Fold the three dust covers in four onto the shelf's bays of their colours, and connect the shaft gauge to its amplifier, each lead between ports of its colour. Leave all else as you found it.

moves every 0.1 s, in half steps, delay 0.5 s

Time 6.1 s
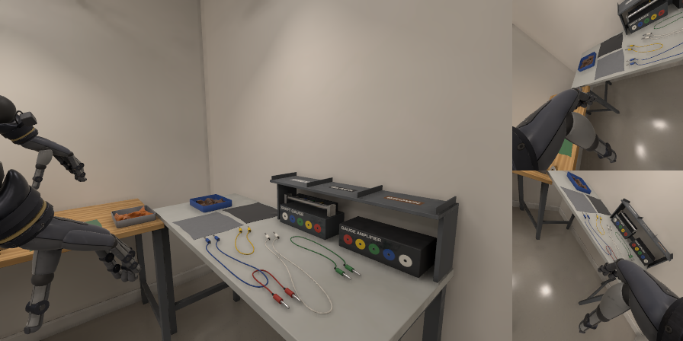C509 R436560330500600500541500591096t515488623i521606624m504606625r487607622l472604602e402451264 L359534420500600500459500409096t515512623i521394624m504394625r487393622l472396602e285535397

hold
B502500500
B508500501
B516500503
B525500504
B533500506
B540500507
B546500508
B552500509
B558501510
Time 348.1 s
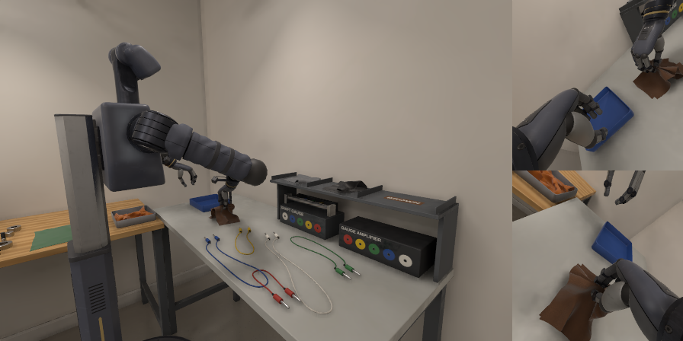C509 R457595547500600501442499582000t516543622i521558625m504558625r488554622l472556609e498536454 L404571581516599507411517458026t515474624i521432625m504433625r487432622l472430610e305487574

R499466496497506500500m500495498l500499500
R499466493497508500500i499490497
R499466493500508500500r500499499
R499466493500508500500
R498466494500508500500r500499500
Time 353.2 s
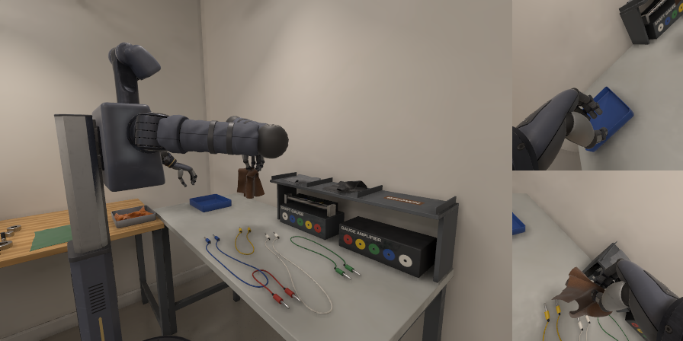C509 R494544508500600501566500575000t516543622i521558625m504558625r488553622l472554609e511509415 L404571580516599507411517458026t515474624i521432625m504433625r487432622l472430610e305487574

B500500492
B500500485
B500500478
R503500497 L502500499 B500500473
B500500466
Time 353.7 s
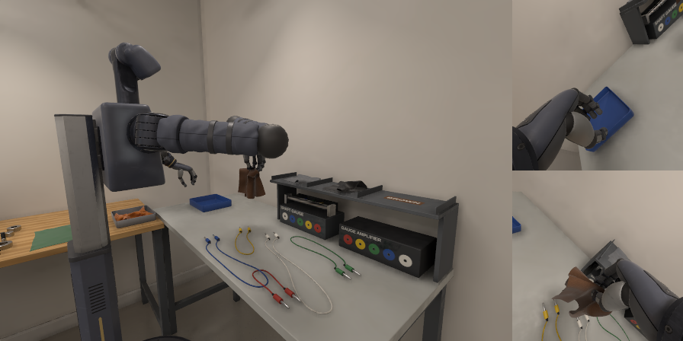C509 R495544507500600501567500574000t516543622i521558625m504558625r488553622l472554609e511509415 L404571581516599507411517458026t515474624i521432625m504433625r487432622l472430610e305487574

L501500499 B500500460
B500500454
B500500449
B500500444
R500500497 B500500439
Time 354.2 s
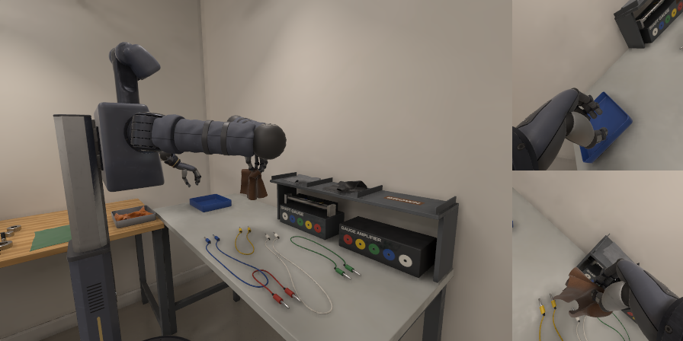C509 R498544499500600501572500570000t516543622i521558625m504558625r488553622l472554609e506509404 L413571578516599506408517465026t515474624i521432625m504433625r487432622l472430610e316487580

L501500498 B500500435
B500500431
B500500427
B500500423
B500500420
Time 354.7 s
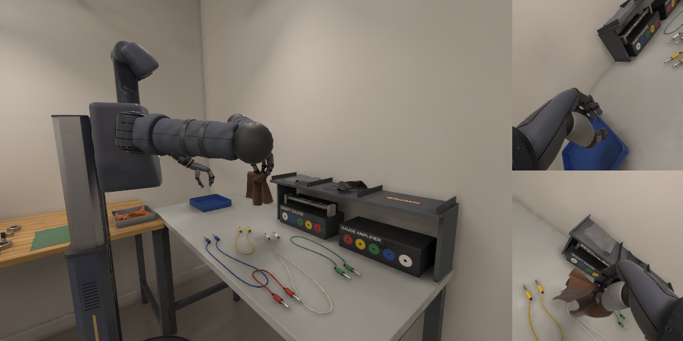C509 R504544476500600501584500555000t515543622i521558625m504558625r488553622l472554609e493509380 L435571570517599503403517482026t515474624i521432625m504433625r487432622l472430610e341487590

B500500418
B500500416
B500500415
B500500414
B500500414
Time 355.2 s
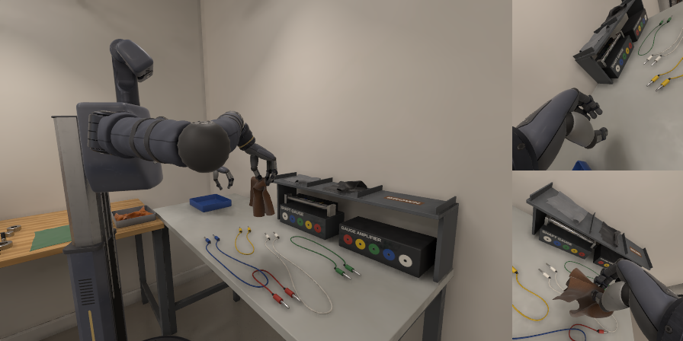C509 R504544442500600501595500531000t515543622i521558625m504558625r488553622l472554609e468509352 L463571551517599498402517509026t515474624i521432625m504433625r487432622l472430610e379488596

B500500413
L500498498 B500500414
B500500415
B500500417
B500500419
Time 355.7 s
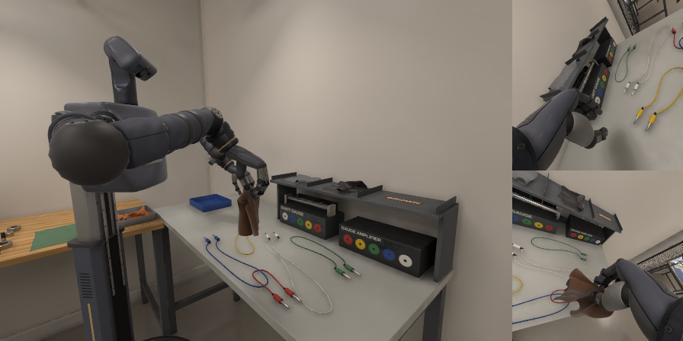C509 R493544404500600500600500499000t515543622i521558625m504558625r488553622l472554609e430509330 L488571521516599493410517539026t515474624i521432625m504433625r487432622l472430610e423488589

B500500422
B500500425
L499500503 B500500429
B500500433
B500500437
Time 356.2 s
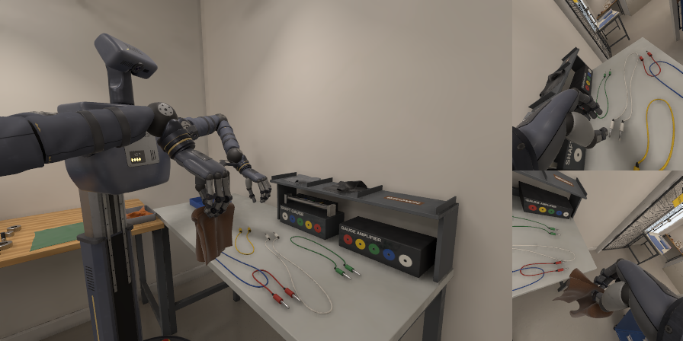C509 R471544372501600500595500468000t515543622i521558625m504558625r488553622l472554609e388509320 L503571483513599489426517565026t515474624i521432625m504433625r487432622l472430610e461488570

B500500442
B500500447
B500500452
B500500458
L501500502 B500500464
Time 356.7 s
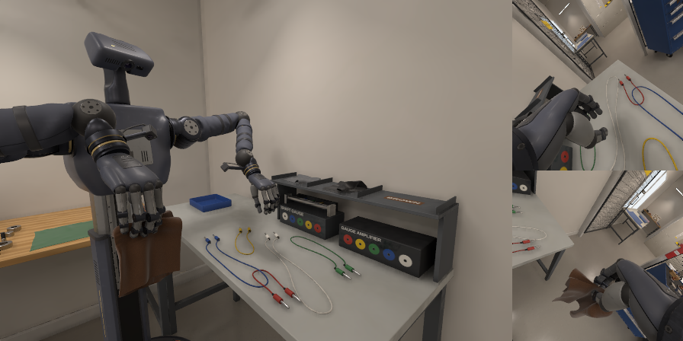C509 R445544350501600500583500444000t515543622i521558625m504558625r488553622l472554609e352509323 L505571450509599486446517583026t515474624i521432625m504433625r487432622l472430610e488488545

R501500502 B500500470
B500500476
B500500483
R501498501 L500500503 B500500489
hold
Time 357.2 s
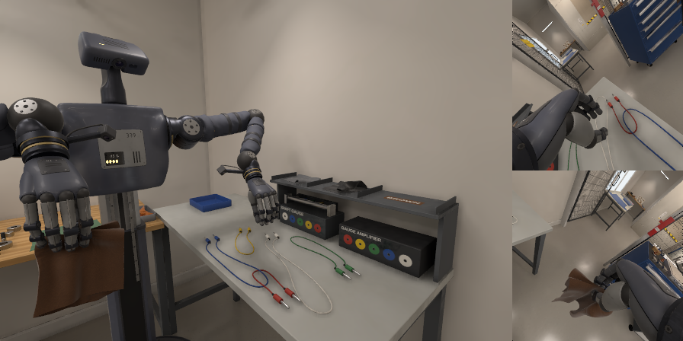C509 R424544340501600500571500430000t515543622i521558625m504558625r488553622l472554609e330509330 L502571427506599484462517591026t515474624i521432625m504433625r487432622l472430610e501488525

hold
hold
B500500500
hold
B502500500
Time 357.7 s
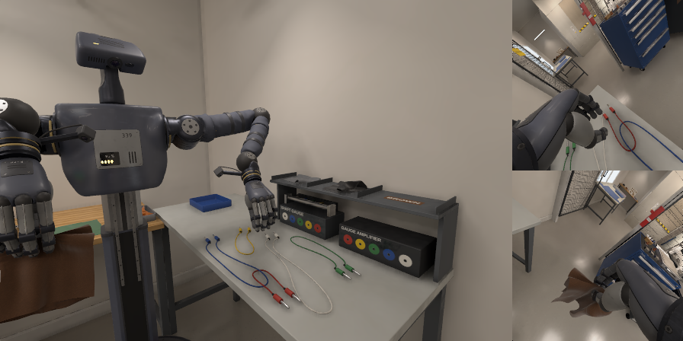C509 R416544338501600500566500425000t515543622i521558625m504558625r488553622l472554609e323509333 L499571419505599484469517593026t515474624i521432625m504433625r487432622l472430610e505487518

B508500500
B517500500
B527500500
B536500499
B545500499
B552500499
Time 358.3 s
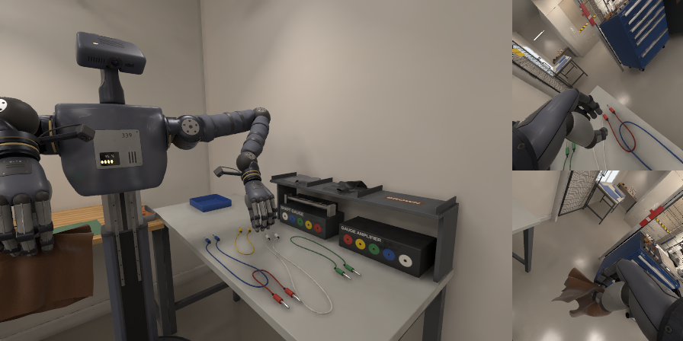C509 R416543338501600500566499425000t515543622i521558625m504558625r488553622l472554609e323509332 L499571419505598484469517593026t515474624i521432625m504433625r487432622l472430610e505487517

B558500500
B563500499
B567500499
B569500499
B570500499
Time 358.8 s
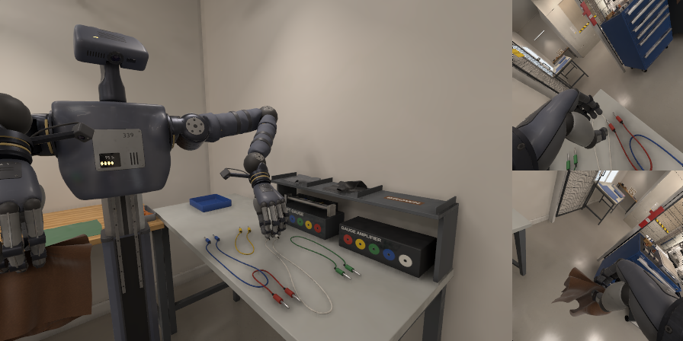C509 R426543322501600500566499425000t515543622i521558625m504558625r488553622l472554609e334509314 L509571403505598483469517593026t515474624i521432625m504433625r487432622l472430610e516487499

B569500499
B567500499
B564500500
B559500500
B553500500
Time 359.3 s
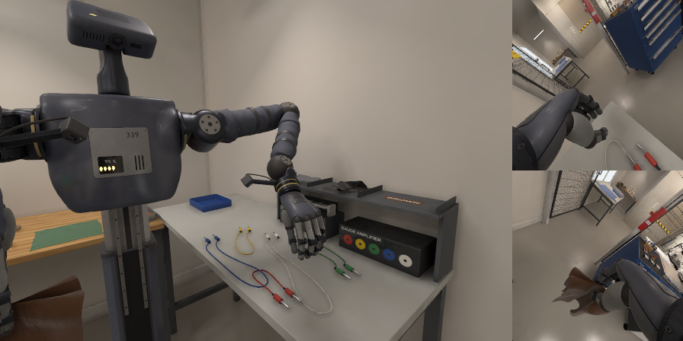C509 R444543292501600500566500425000t515543622i521558625m504558625r488553622l472554609e353509284 L528571373505599484469517594026t515474624i521432625m504433625r487432622l472430610e535487469

B546500499
B539500499
B530500500
B520500500
B510500500
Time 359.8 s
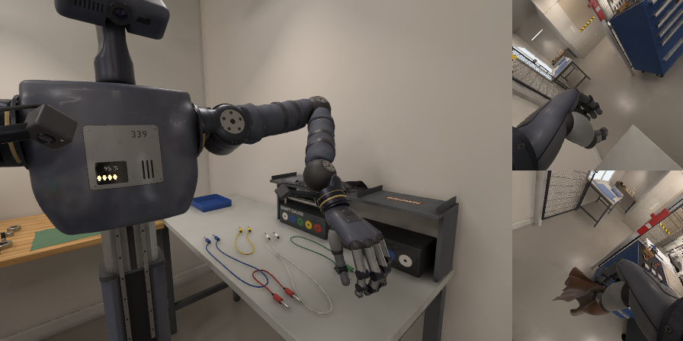C509 R462544263500600500566500425000t515543622i521558625m504558625r488553622l472554609e370509256 L546571344505599484469517594026t515474624i521432625m504433625r487432622l472430610e553487441

B503500502
B500500507
B499500514
B499500521
L503502500 B500500528
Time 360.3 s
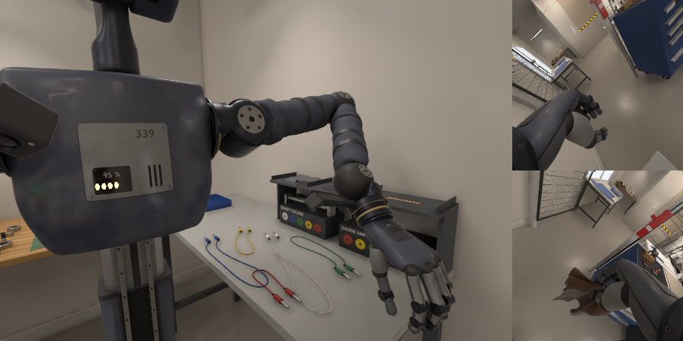C509 R471544248500600500566500425000t515543622i521558625m504558625r488553622l472554609e377509244 L555571329505599484469517594026t515474624i521432625m504433625r487432622l472430610e560487428

R503500500 B500500535
B500500541
L500498503 B500500547
B500500553
R501500502 B500500558
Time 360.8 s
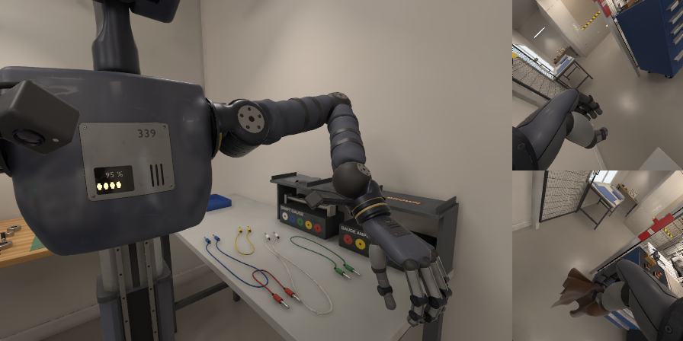C509 R475543250501600500568500427000t515543622i521558625m504558625r488553622l472554609e381509242 L556571334506599484466517592026t515474624i521432625m504433625r487432622l472430610e558487433

B500500563
B500500567
B500500572
B500500575
B500500579
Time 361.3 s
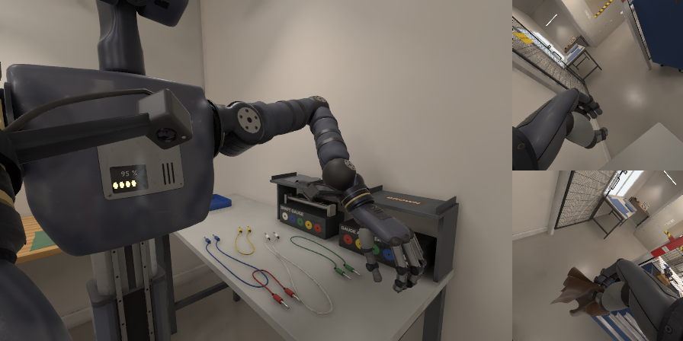C509 R496543259501600500580500441000t515543622i521558625m504558625r488553622l472554609e409509234 L560571356509599485450517585026t515474624i521432625m504433625r487432622l472430610e542487456

L499500503 B500500581
B500500583
B500500584
B500500586
B500500586
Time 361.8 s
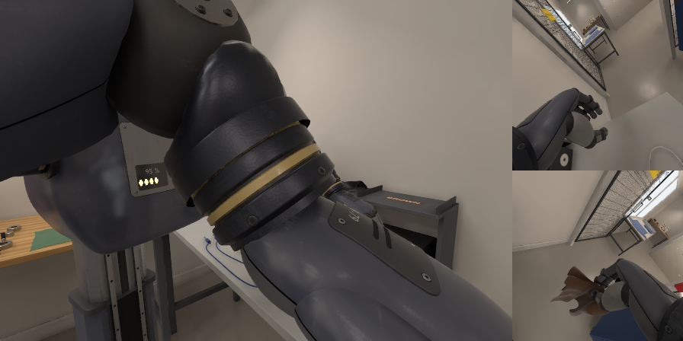C509 R520544276500600500592500461000t515543622i521558625m504558625r488553622l472554609e438509231 L560571386512599488431517571026t515474624i521432625m504433625r487432622l472430610e521487477

B500500586
B500500585
B500500584
B500500581
B500500579
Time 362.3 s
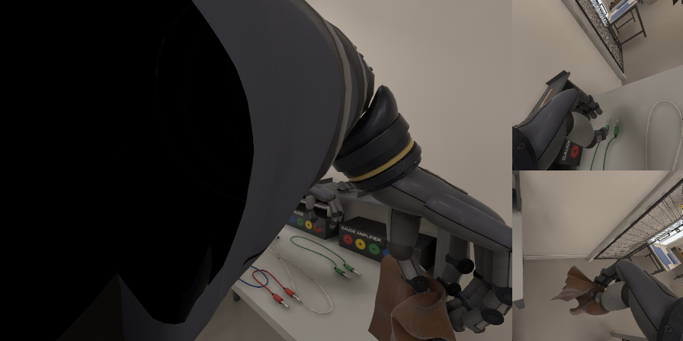C509 R546544310500600500600500494000t516543622i521558625m504558625r488553622l472554609e488509242 L546571427515599492412517544026t515474624i521432625m504433625r487432622l472430610e475486501

B500500576
B500500573
B500500568
L501500498 B500500563
B500500558
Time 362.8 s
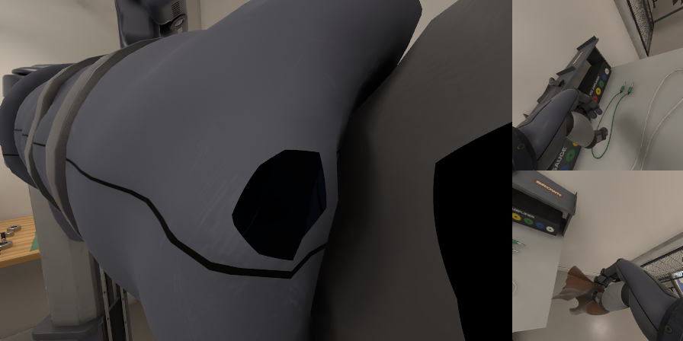C509 R559544347500600500597500525000t516543622i521558625m504558625r488553622l472554609e524509264 L523571458517599497403517514026t515474624i521432625m504433625r487432622l472430610e433486507

B500500553
B500500548
B500500542
B500500535
L501500498 B500500528
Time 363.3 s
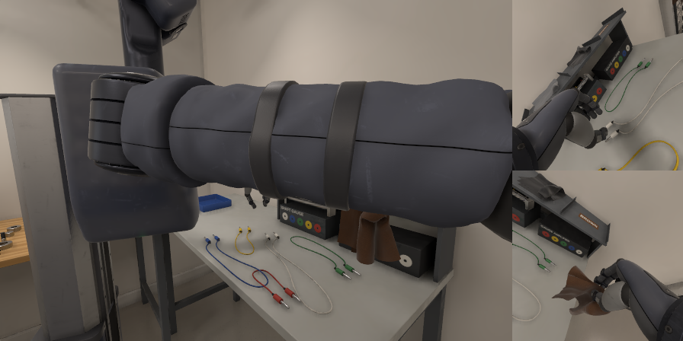C509 R560543379500600500587500549000t516543622i521558625m504558625r488553622l472554609e547509289 L497571477517599502402517489026t515474624i521432625m504433625r487432622l472430610e399487502

B500500522
R501500496 B500500515
L503498500 B500500508
hold
L501500499
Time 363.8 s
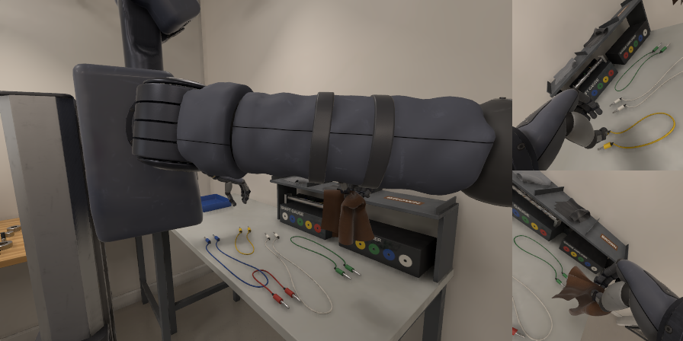C509 R557543398500600500579500561000t516543622i521558625m504558625r488553622l472554609e557509304 L480571486517599504405517474026t515474624i521432625m504433625r487432622l472430610e382487496

hold
hold
hold
hold
hold
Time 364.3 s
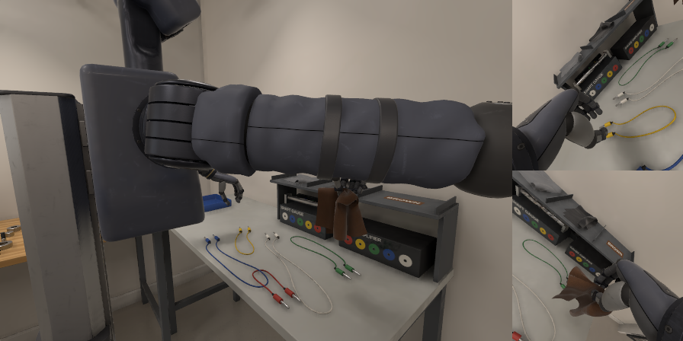C509 R556543403500600501576500565000t516543622i521558625m504558625r488553622l472554609e560509310 L475571487516599505406517470026t515474624i521432625m504433625r487432622l472430610e376487494

hold
hold
hold
hold
hold
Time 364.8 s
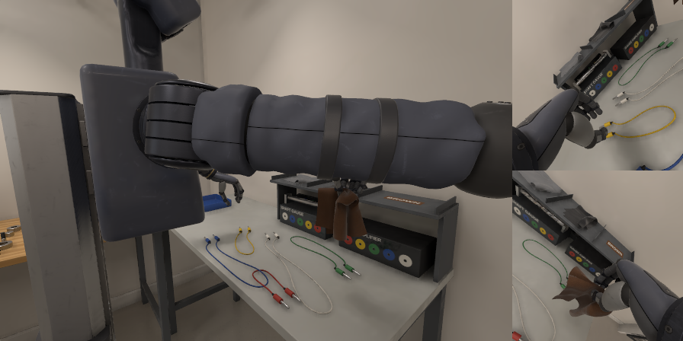C509 R556543403500600501576500565000t516543622i521558625m504558625r488553622l472554609e560509309 L475571487516599505406517470026t515474624i521432625m504433625r487432622l472430610e376487494

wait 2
R509500503
R516500507499502501500
R523500508
R527500509
R530502509499502501500
R529502508
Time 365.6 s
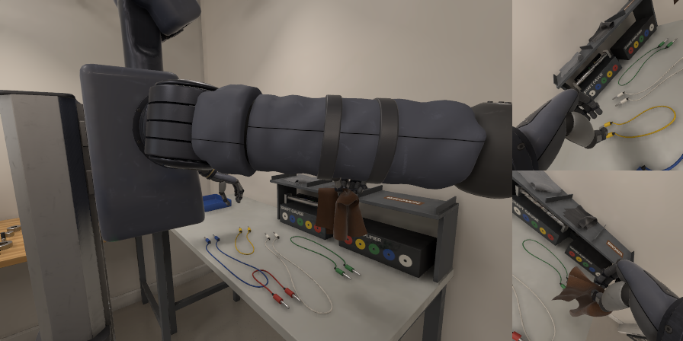C509 R556543403500600501576500565000t516543622i521558625m504558625r488553622l472554609e559509309 L475571487516599505406517470026t515474624i521432625m504433625r487432622l472430610e377487494

R529500508
R529498511499502501500
R529500511
R529502513499502501500
R529502513
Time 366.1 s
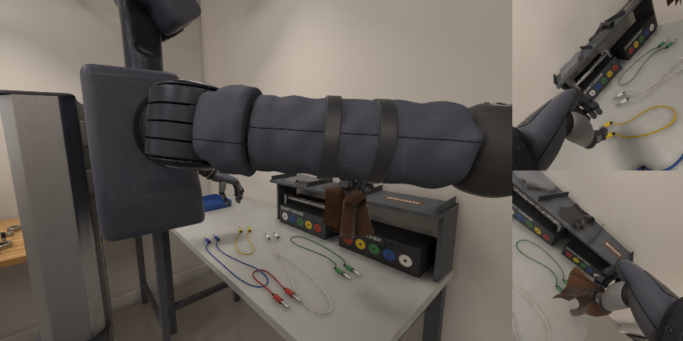C509 R562544405498600499577502564000t516543622i521558625m504558625r488553622l472554609e560509311 L475571487516599505406517470026t515474624i521432625m504433625r487432622l472430610e376487494

R530502515499502501500
R530500515
R529500516499502501500
R530500515499504501500
R530502515
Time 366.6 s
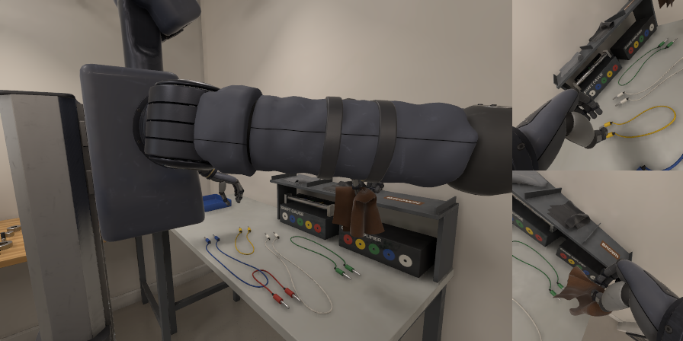C509 R570544408497600498578504563000t516543622i521558625m504558625r488553622l472554609e561509314 L475571487516599505406517470026t515474624i521432625m504433625r487432622l472430610e376487494

R530500518499502501500e503490520
R529500519496502504500
R530502520495502506500
R530510520493500507500
R529514522493500510500
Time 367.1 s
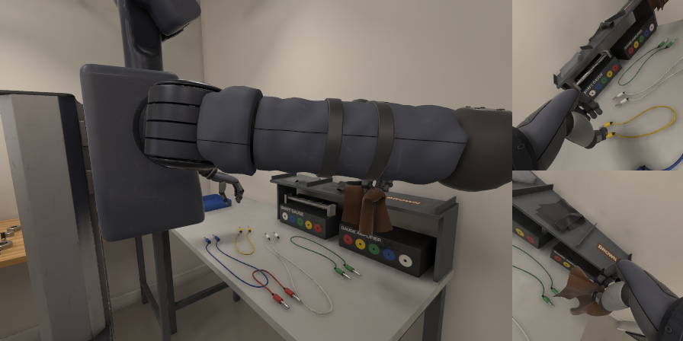C509 R577544412495600497579506561000t516543622i521558625m504558625r488553622l472554609e561509318 L475571487516599505406517470026t515474624i521432625m504433625r487432622l472430610e376487494

R526516522492500512500
R526516522492500512500
R527514520492500509500
R527510520495500506500
R527508520
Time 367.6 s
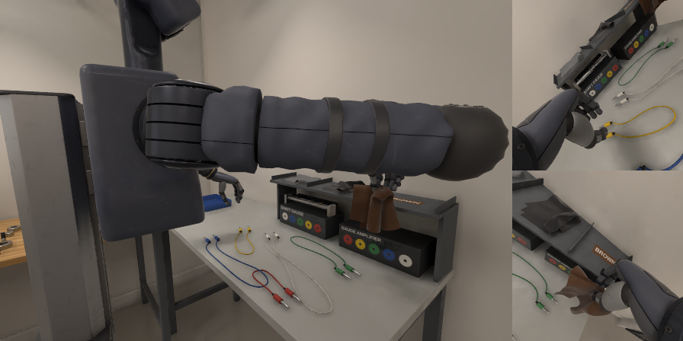C509 R586546418490599492579513560000t516543622i521558625m504558625r488553622l472554609e562508328 L475571487516599505406517470026t515474624i521432625m504433625r487432622l472430610e376487494

R526506519
R526504519
R526502519
R527504518
R526504519
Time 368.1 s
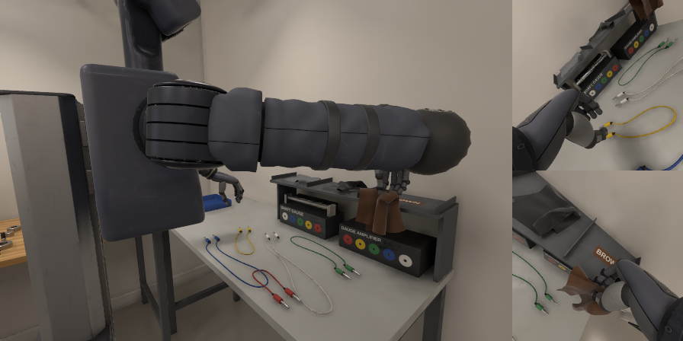C509 R593549423481597485577524559000t516543622i521558625m504558625r488553622l472554609e562508340 L475571487516599505406517470026t515474624i521432625m504433625r487432622l472430610e377487494

R525504521501500499500
R522502518503500497500
R520502516503500494500
R520502514504500493500
R520502514505500494500
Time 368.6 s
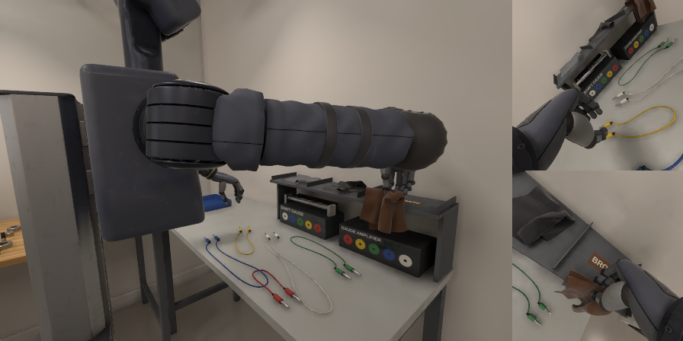C509 R600551428481597485577524559000t516543622i521558625m504558625r488553622l472554609e560508348 L475571487516599505406517470026t515474624i521432625m504433625r487432622l472430610e377487494

R519502512504500496500
R516500512503500497500
R509500508
R503500503
R500500500500500497500
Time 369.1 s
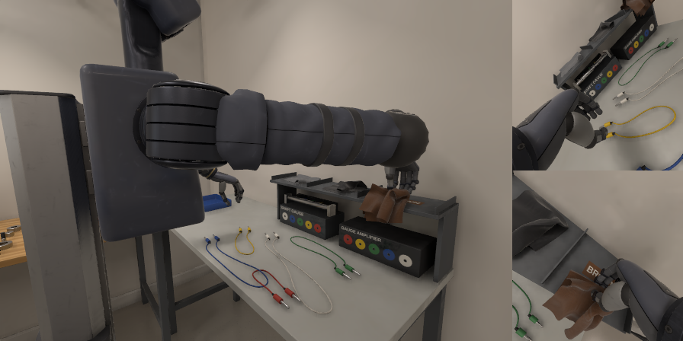C509 R606552433484598488578520559000t516543622i521558625m504558625r488553622l472554609e559508353 L475571487516599505406517470026t515474624i521432625m504433625r487432622l472430610e376487494

hold
hold
hold
hold
hold
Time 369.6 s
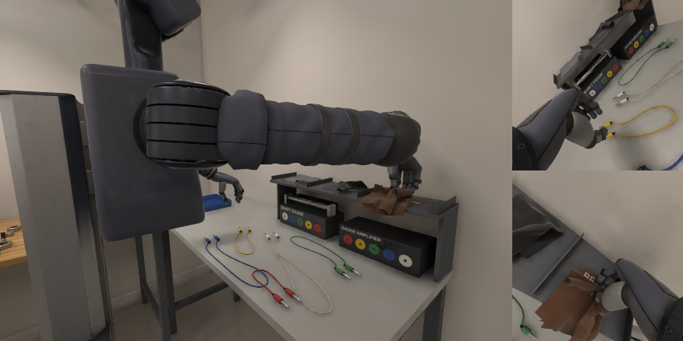C509 R609552435486598490578517560000t516543622i521558625m504558625r488553622l472554609e558507356 L475571487516599505406517470026t515474624i521432625m504433625r487432622l472430610e376487494

hold
R506502505
R513504512503500497500
R516504515504500496500
R517504514504500496500
R519502515505500494500
R520502516505500491500
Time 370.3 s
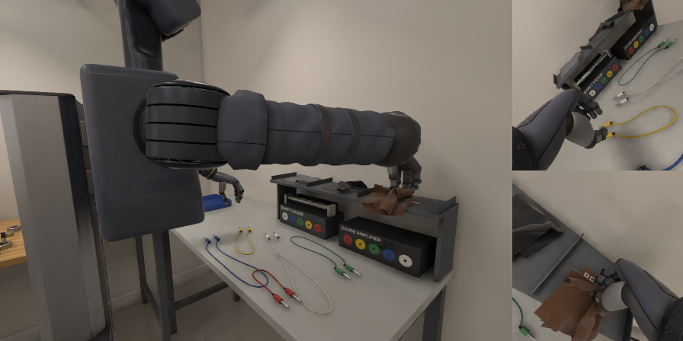C509 R610552435487599489579517560000t516543622i521558625m504558625r488553622l472554609e558508356 L475571487516599505406517470026t515474624i521432625m504433625r487432622l472430610e376487494

R522504515505500491500
R520504516505500491500
R519502515507500493500
R519502515507500493500
R517502514504500493500
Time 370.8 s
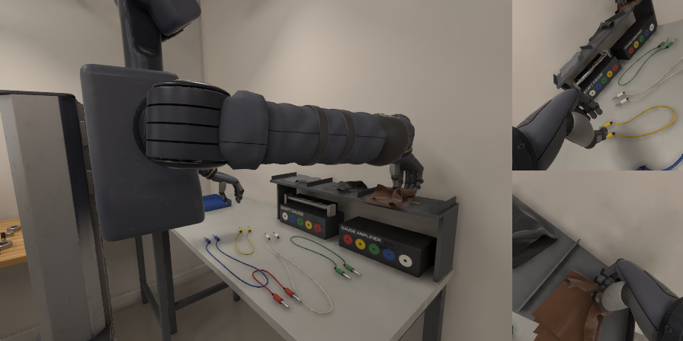C509 R615553440492599494579510560000t516543622i521558625m504558625r488553622l472554609e556508361 L475571487516599505406517470026t515474624i521432625m504433625r487432622l472430610e376487494

R515502514504500493500
R509500508
hold
hold
hold
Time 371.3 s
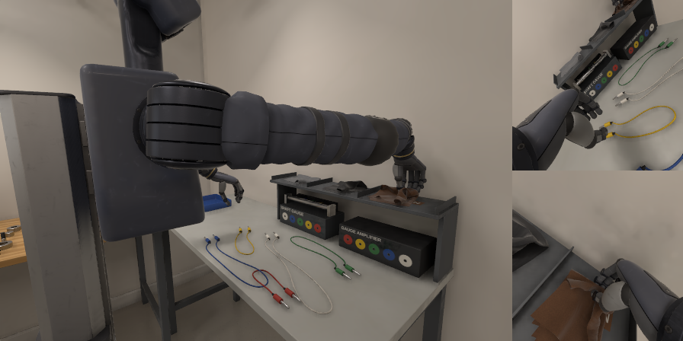C509 R620554444498600499580502561000t516543622i521558625m504558625r488553622l472554609e554508366 L475571487516599505406517470026t515474624i521432625m504433625r487432622l472430610e376487494

hold
Rt501510496i499491497m501496498l500501500
Rt500500499i499498499m500501499r499506500l499507501
Rt499487502i500508500m500509500r500514500l499511501
Rt499480502i500512500m500512500r500518500l501515500
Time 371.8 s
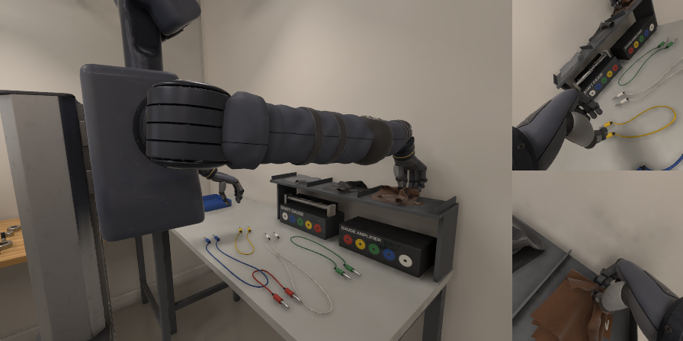C509 R621554445500600500580500561000t516543622i521558625m504558625r488553622l472554609e553508367 L475571487516599505406517470026t515474624i521432625m504433625r487432622l472430610e376487494

Rt499482502i500512500r500512500l501511499
Rt500490501i500506500l501508499
hold
hold
hold
R501500499
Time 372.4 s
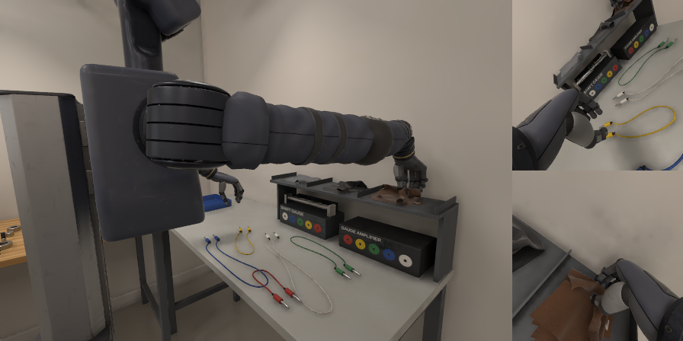C509 R621554445500600500580500561023t515529624i521567625m504567625r487568622l472568610e553508367 L475571487516599505406517470026t515474624i521432625m504433625r487432622l472430610e376487494

hold
hold
hold
hold
hold
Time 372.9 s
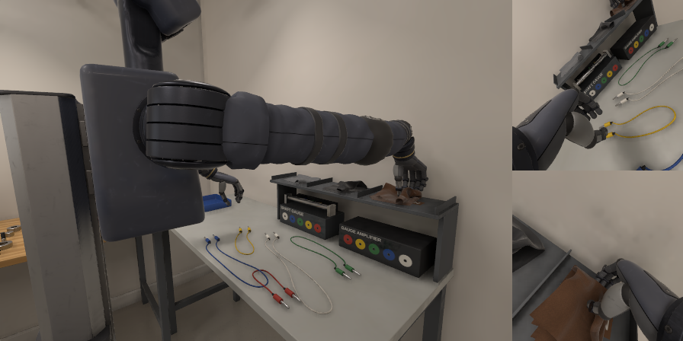C509 R621554445500600500580500561032t515523624i521570625m504570625r487571622l472573609e553508367 L475571487516599505406517470026t515474624i521432625m504433625r487432622l472430610e376487494

hold
R500490497
R498480496
R500474497
R499472499
R496472499e506480497
R493472499
R489476497
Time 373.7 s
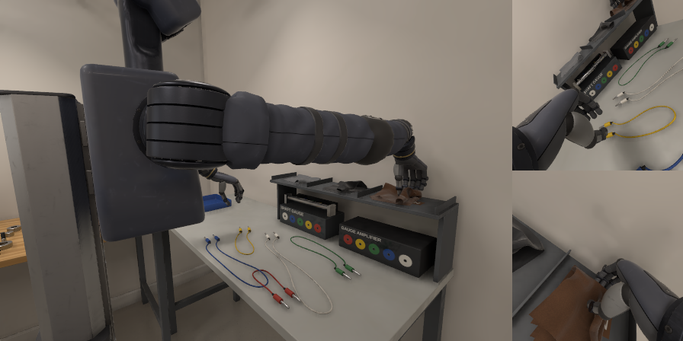C509 R622552445500600500580500561032t515523624i521570625m504570625r487571622l472573609e554507366 L475571487516599505406517470026t515474624i521432625m504433625r487432622l472430610e376487494

R484478496
R483480495
R483482498
R490490499
hold
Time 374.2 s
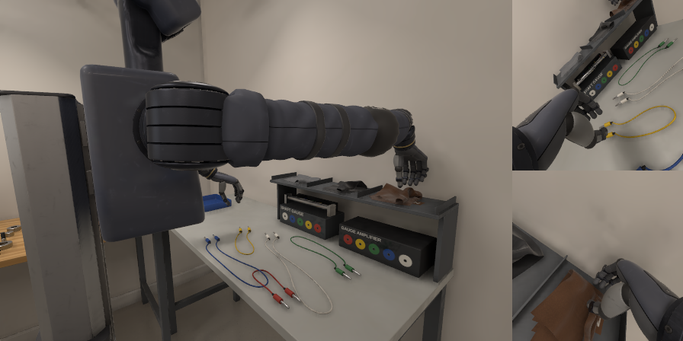C509 R620545445500600500580500561032t515523624i521570625m504570625r487571622l472573609e555504364 L475571487516599505406517470026t515474624i521432625m504433625r487432622l472430610e376487494

hold
hold
hold
R492506500t500492500i500508500m500509500r500508500l500507500
R483512503t500489500i500512500m500512500r500512500l500512500
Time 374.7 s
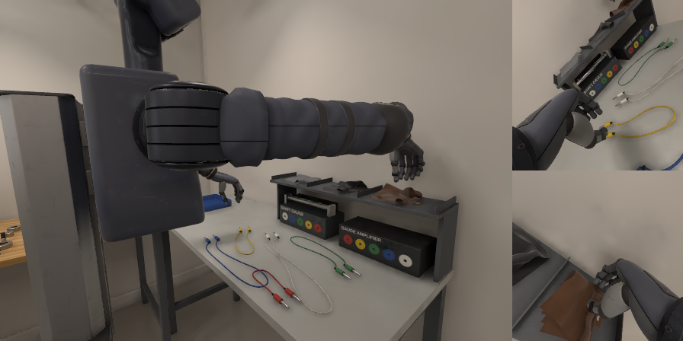C509 R617541444500600500580500561032t515523624i521570625m504570625r487571622l472573609e556503361 L475571487516599505406517470026t515474624i521432625m504433625r487432622l472430610e376487494

R482516505t500490500
R483518503
R483522503
R484524502
R487528502
R492530500
R497528497
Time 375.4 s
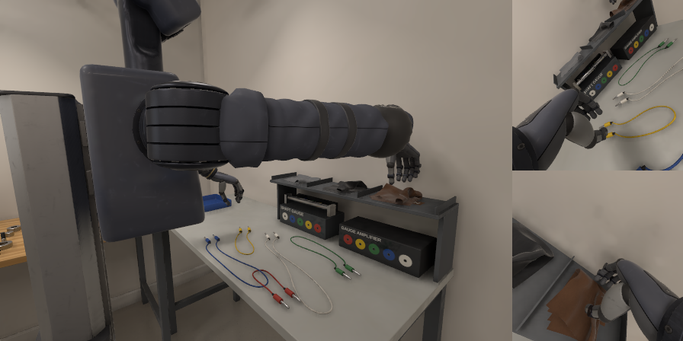C509 R614544445500600500580500561054t515513625i521581625m504581625r487582622l472584609e557505359 L475571487516599505406517470026t515474624i521432625m504433625r487432622l472430610e376487494

R504520490
R512512481
R518504473
R520500470
R520498473
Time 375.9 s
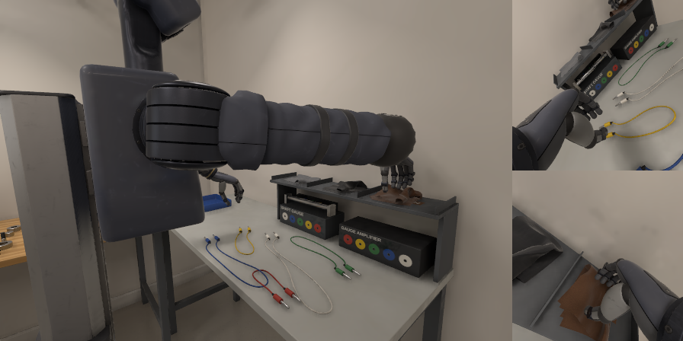C509 R610551445500600500579500561055t515512625i521582625m504582625r487583622l472585609e557508357 L475571487516599505406517470026t515474624i521432625m504433625r487432622l472430610e376487494

R521498475
R518498475e505494483
R516500477e505492483
R515500478
R515500478
